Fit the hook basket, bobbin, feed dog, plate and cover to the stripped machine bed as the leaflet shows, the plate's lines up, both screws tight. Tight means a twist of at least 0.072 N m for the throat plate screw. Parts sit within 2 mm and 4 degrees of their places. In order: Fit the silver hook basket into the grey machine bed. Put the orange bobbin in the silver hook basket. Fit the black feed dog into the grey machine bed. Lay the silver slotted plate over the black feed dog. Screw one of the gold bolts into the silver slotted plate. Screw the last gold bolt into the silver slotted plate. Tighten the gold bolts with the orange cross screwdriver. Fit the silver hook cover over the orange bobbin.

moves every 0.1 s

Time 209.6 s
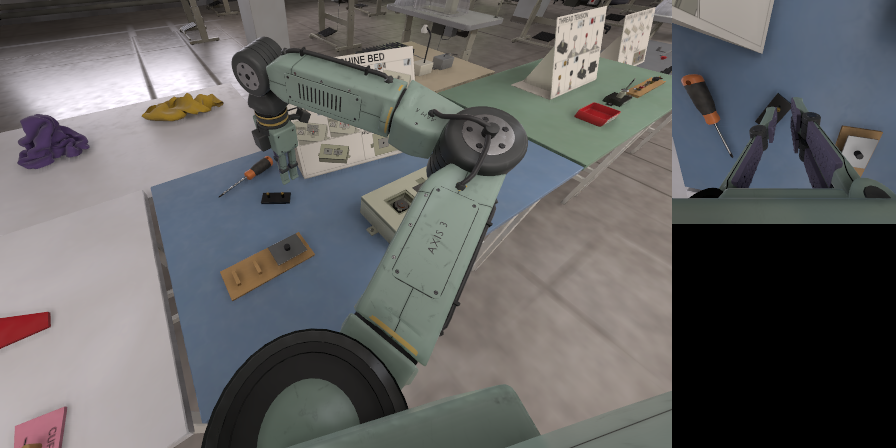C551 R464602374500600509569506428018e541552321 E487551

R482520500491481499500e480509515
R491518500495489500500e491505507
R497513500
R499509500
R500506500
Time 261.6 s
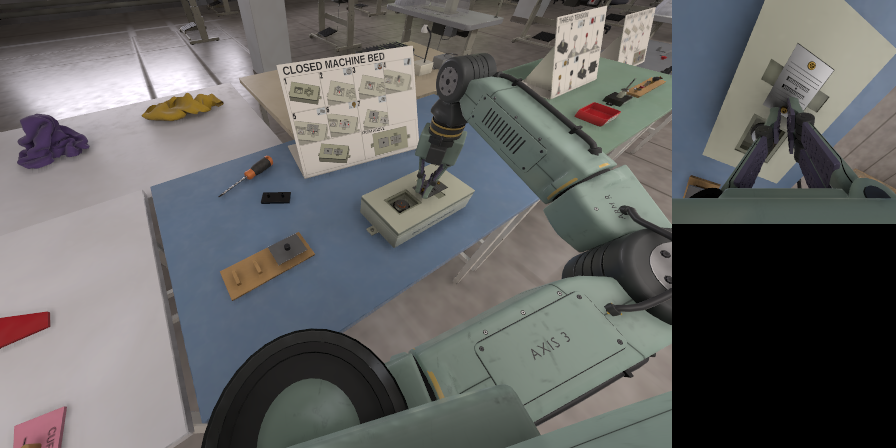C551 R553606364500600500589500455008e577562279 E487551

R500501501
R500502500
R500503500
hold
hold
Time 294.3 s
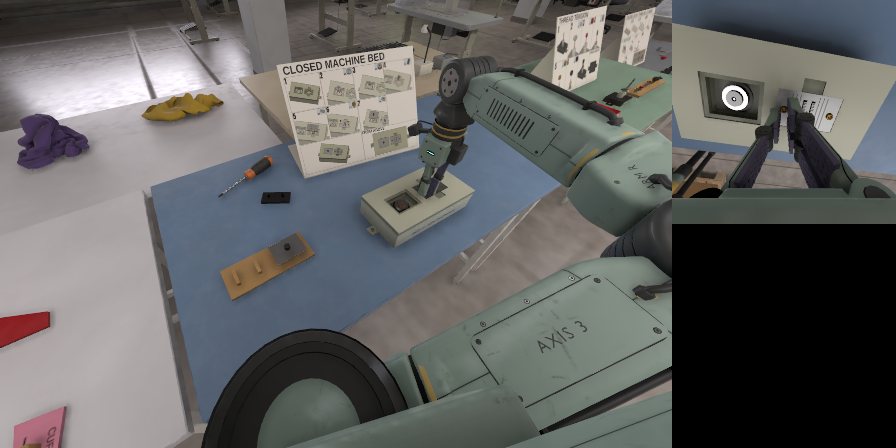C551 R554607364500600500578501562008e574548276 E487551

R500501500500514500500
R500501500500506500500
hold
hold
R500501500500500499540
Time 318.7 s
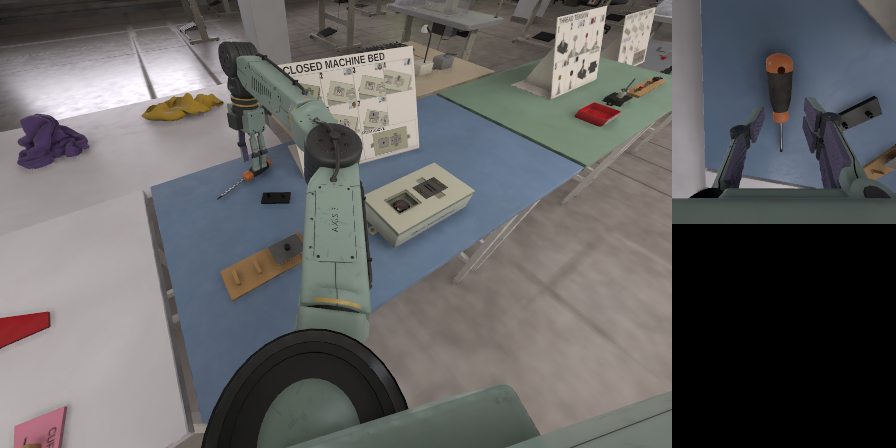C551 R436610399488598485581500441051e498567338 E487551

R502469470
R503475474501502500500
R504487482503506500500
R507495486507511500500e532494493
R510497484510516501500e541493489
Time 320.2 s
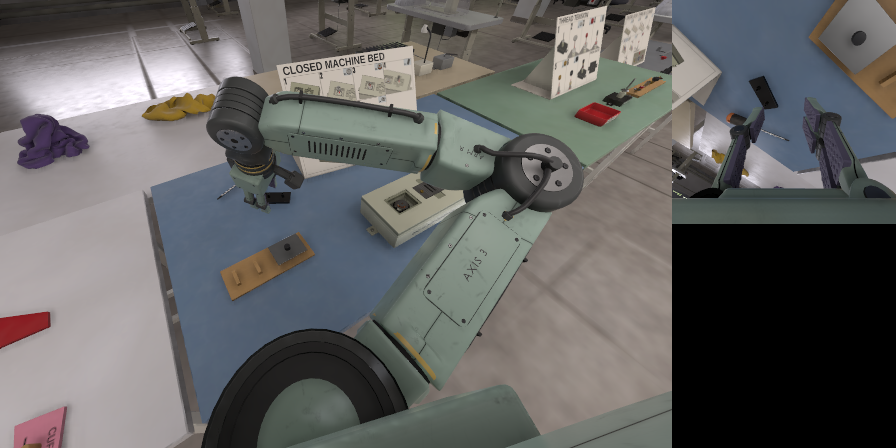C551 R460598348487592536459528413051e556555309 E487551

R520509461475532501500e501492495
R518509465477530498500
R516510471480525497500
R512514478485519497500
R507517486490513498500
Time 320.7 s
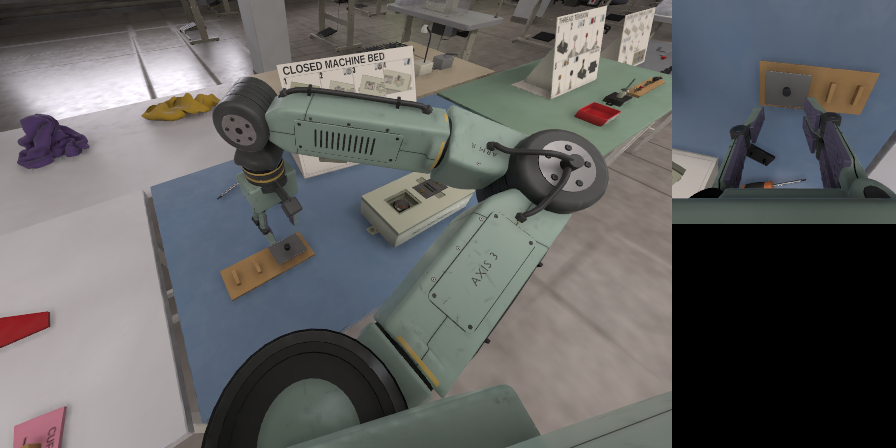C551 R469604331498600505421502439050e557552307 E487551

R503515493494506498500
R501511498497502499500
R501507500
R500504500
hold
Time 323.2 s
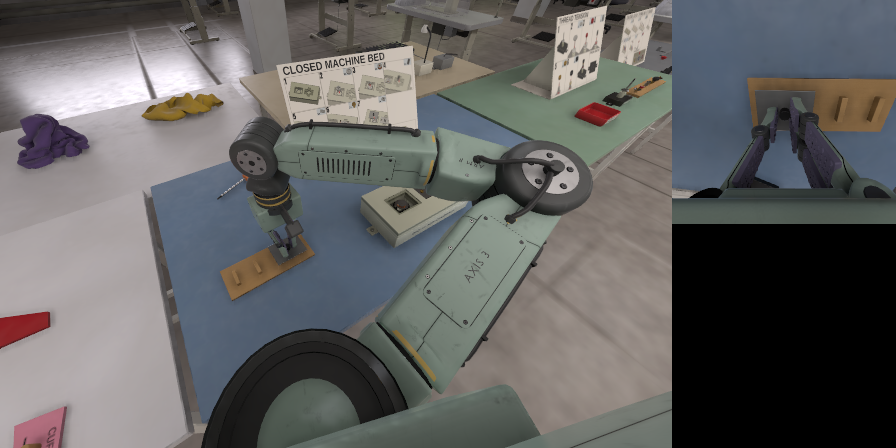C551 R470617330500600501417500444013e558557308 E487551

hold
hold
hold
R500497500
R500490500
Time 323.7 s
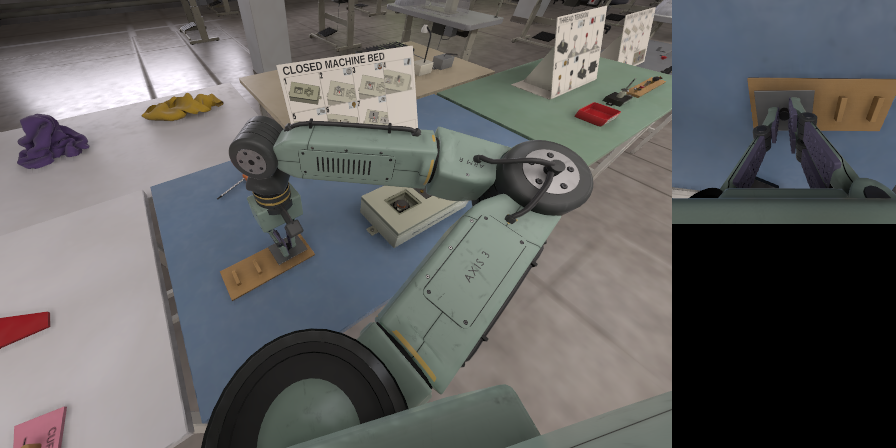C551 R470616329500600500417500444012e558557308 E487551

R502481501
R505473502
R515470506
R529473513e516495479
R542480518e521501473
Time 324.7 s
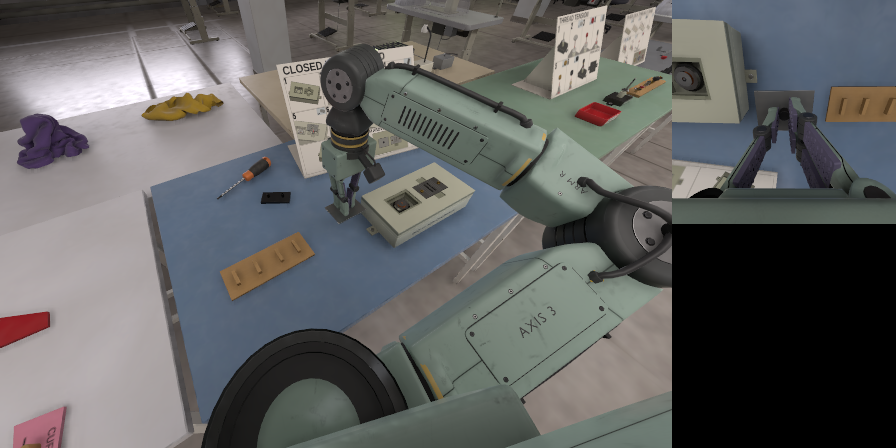C551 R506598345500600500417500445012e572556287 E487551

R553493523e508496480
R552493523
R549494522500501499500e503496489
R546495521501501499500e501487487
R538501517501501499500e501492491
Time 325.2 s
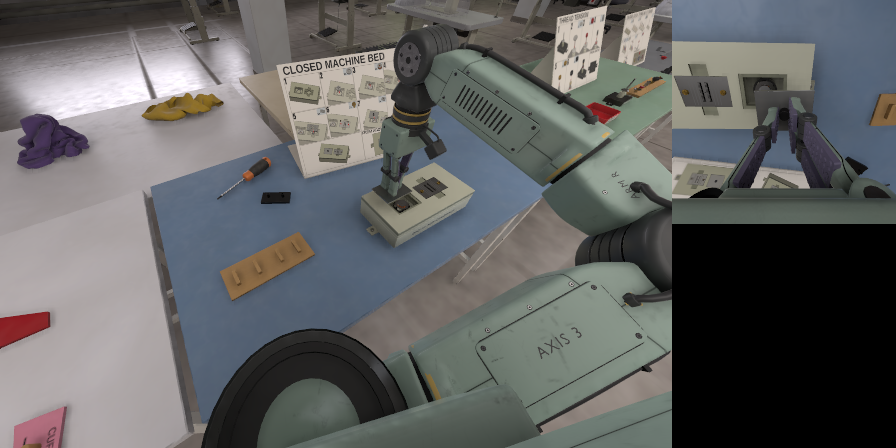C551 R533595356499600500416500446012e575553279 E487551

R526512512e502504498
R514520507e503510500
R505518503e503509499
R500512500e502506499
R499508500e501503500
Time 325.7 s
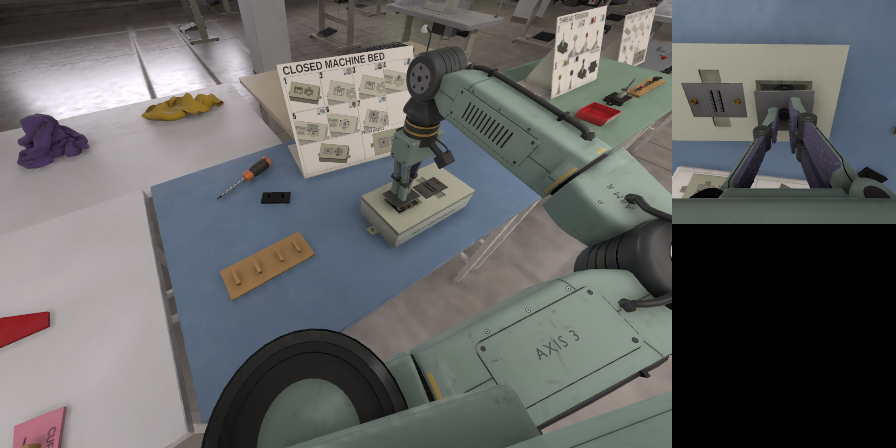C551 R538602359500600500416500446012e576556278 E487551

R500504500
R500502500
hold
hold
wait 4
R502499498500501500500
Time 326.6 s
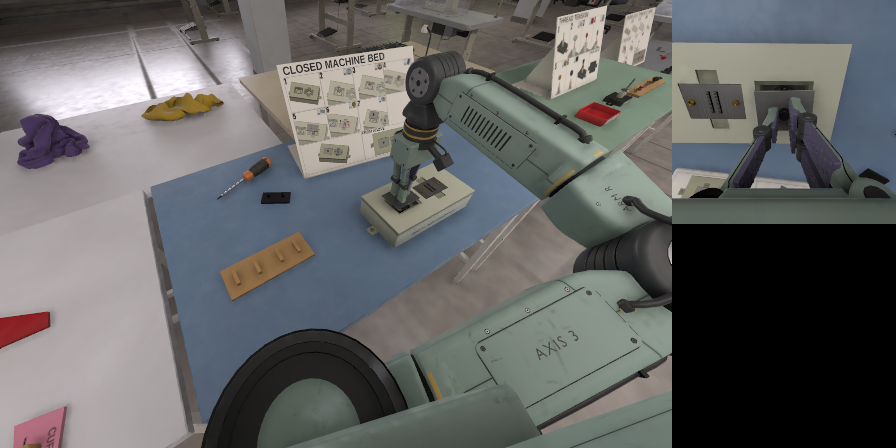C551 R538604359500600500416500446012e576557278 E487551

R503499495499502501500
R503500495497501501500
R502500497495500501500
R501501499495500500500
R501502499496500500500
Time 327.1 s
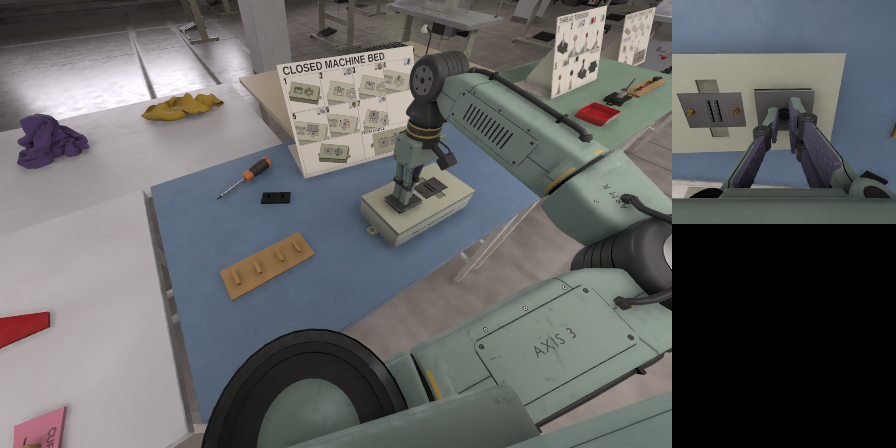C551 R539604357499600494415496448012e576557279 E487551

R500502499
R500502500
R500502501
hold
R500501502
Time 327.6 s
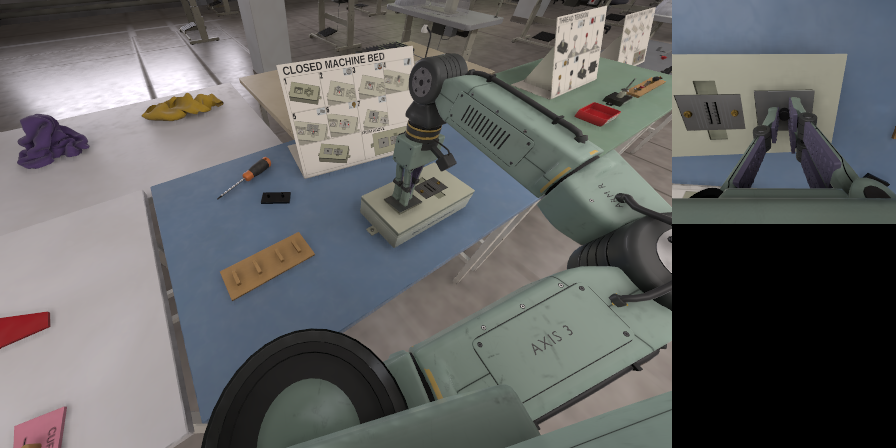C551 R539605357499600493415495448012e576558280 E487551

R500500504
R500501503502500500500
R500501501505500500500
R500502500507500499500
R500502500507500499500
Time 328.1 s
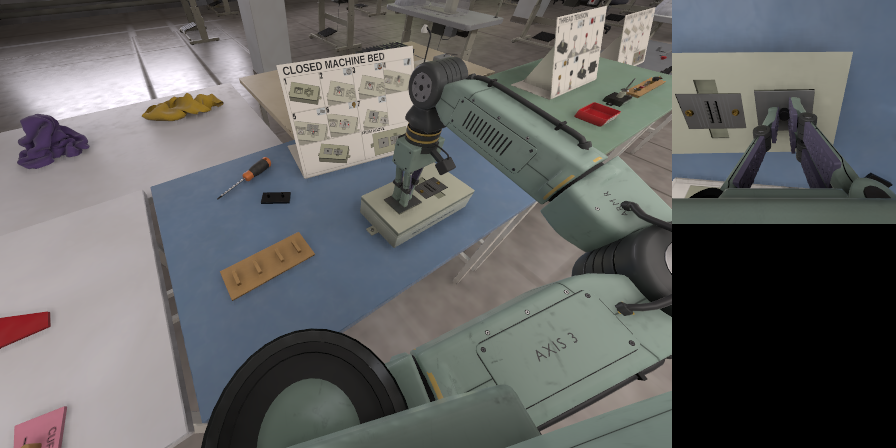C551 R539606357500600499415499448012e577558278 E487551

R500502500
R500501500
R500501500
hold
hold
R499501500501500500533
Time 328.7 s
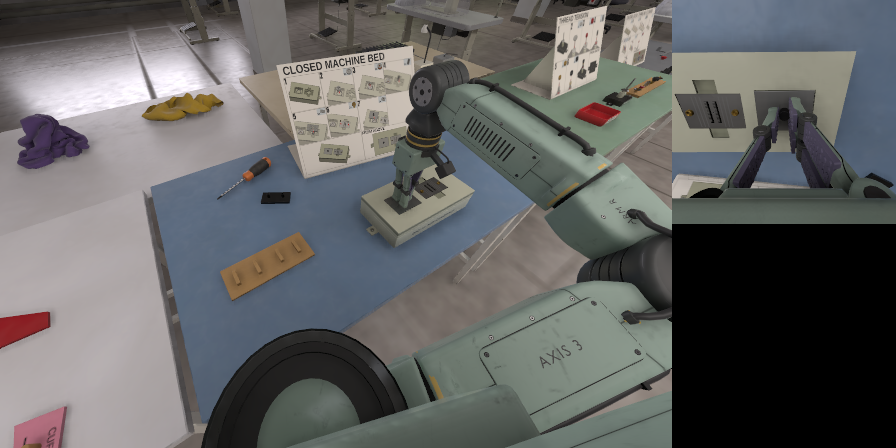C551 R539606357500600501415500448012e578559276 E487551

hold
R500500500
hold
hold
hold
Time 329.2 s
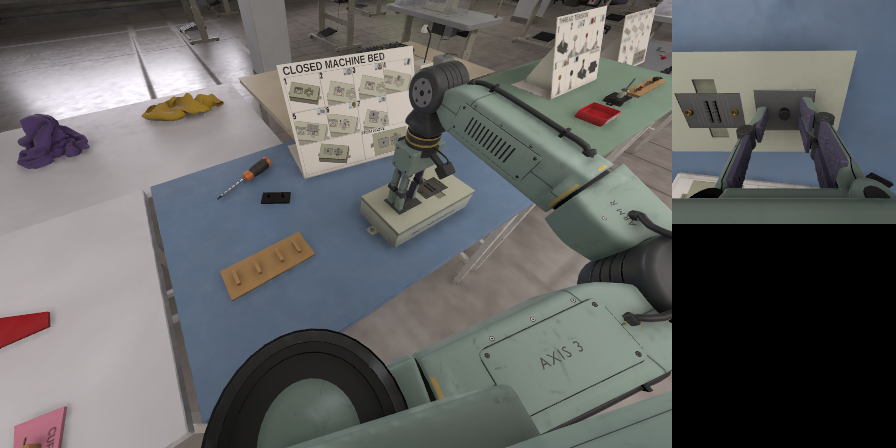C551 R539606357500600502415501448040e578559275 E487551

hold
hold
R500497500
R500491500e498492500
R500482499e497488499
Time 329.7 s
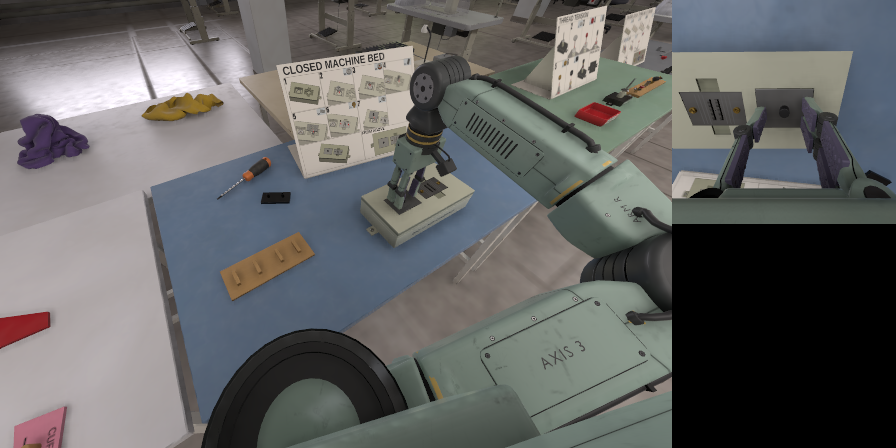C551 R539604357500600502415501448045e577558275 E487551

R500473499501500500500e497486497
R499468497506500497500
R497469493514500494500
R495473489519500492500
R495478487521501491500
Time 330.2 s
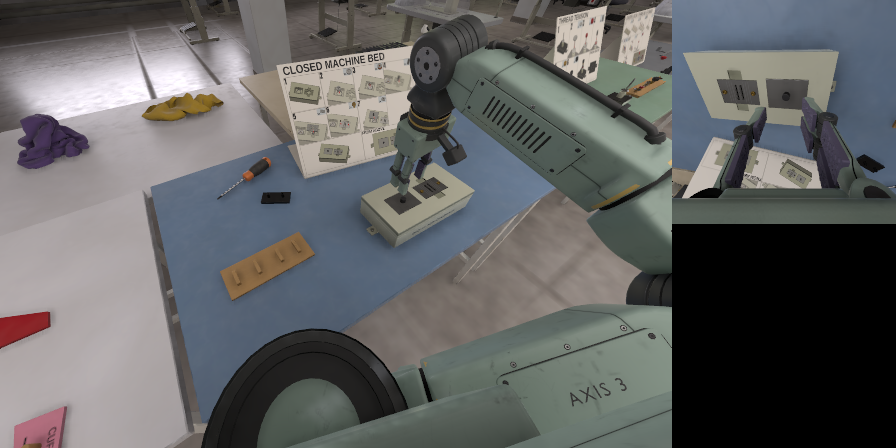C551 R538588354509597523416520450045e578551267 E487551

R495481488522500491500e503494462
R495482489521500491500
R496484490517500493500
R496487492515500494500
R498491494511500495500
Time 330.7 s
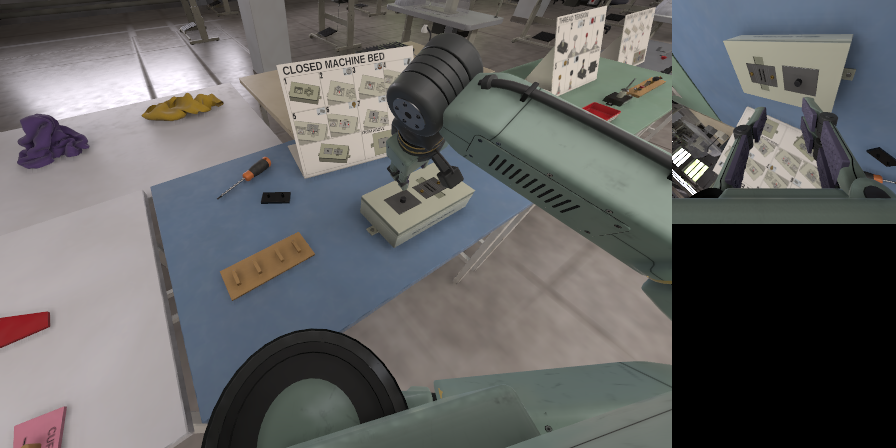C551 R536580348522581554421547462045e579550249 E487551

R498494495507500497500
R499496497505500498500
R500498499503500499500
R500499499
R500499500501500500500
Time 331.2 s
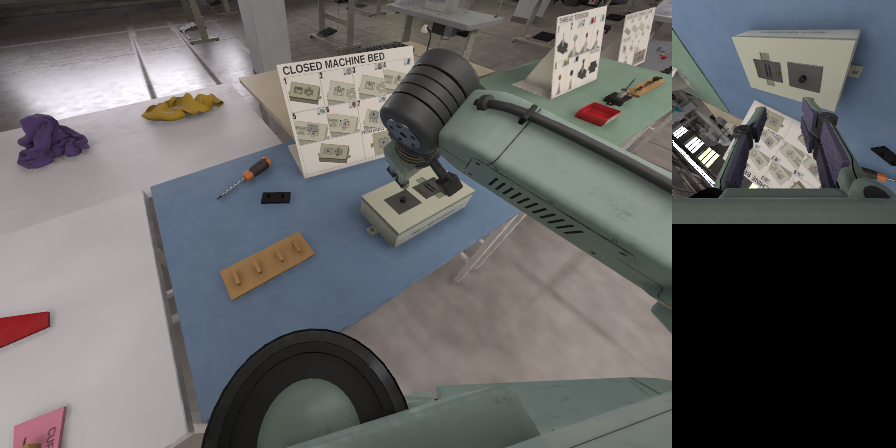C551 R535578347525577559422552465045e580551246 E487551

hold
hold
hold
hold
hold
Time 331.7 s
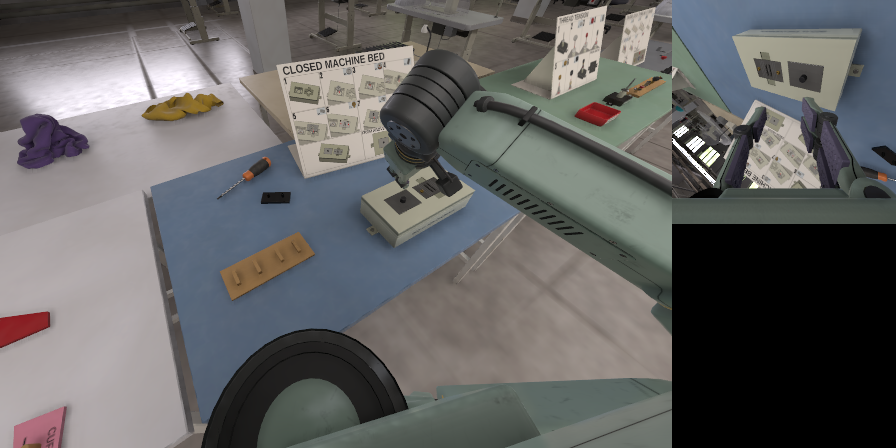C551 R535578347525576559422552466045e580551246 E487551

hold
hold
hold
hold
hold
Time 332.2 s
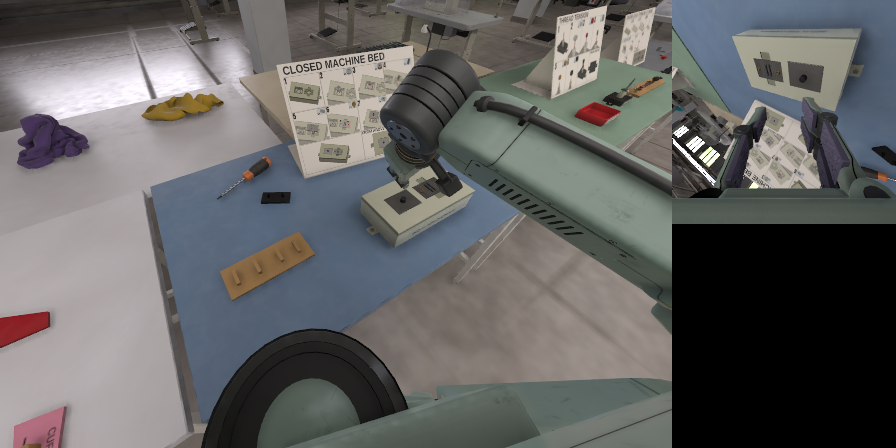C551 R535578347525577559422552466045e580551246 E487551

done
